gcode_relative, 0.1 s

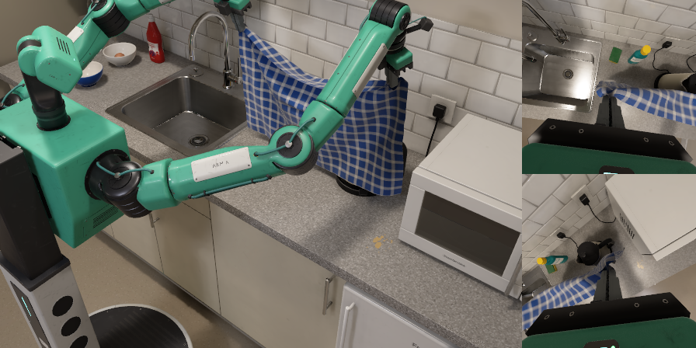R 676 -596 465, 34 0 -94, -39 -91 -14, 3. L 696 -59 461, 34 0 -94, -1 -100 0, 2. Camera -448 -1101 1139, 59 50 -64, 64 -77 -1

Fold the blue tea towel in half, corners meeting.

T1 G91 G1 X-9.5 Y0.0 Z-9.5 A0.0 B0.0 C0.0 S4.1
T2 G91 G1 X-9.3 Y0.1 Z-9.6 A0.0 B0.0 C0.0 S2.6
